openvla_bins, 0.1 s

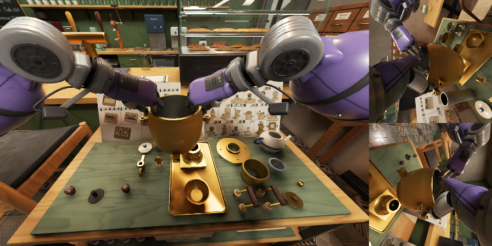R 46 -41 367, -2 26 96, -100 3 -3, 0, tips 14 37 123, 22 48 123, 7 52 125, -10 43 56. L -104 -38 362, -3 26 96, -100 2 -4, 0, tips 15 -40 124, 24 -51 125, 7 -55 125, -10 -43 55. Base. Head -8 37. Camera 478, 0 -80 -60

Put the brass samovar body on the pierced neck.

142 125 134 128 128 128 0 128 128 128 128 128 128 128 128 128 128 128 128 142 126 134 128 128 128 0 128 128 128 128 128 128 128 128 128 128 128 128 128 128 128 128 128
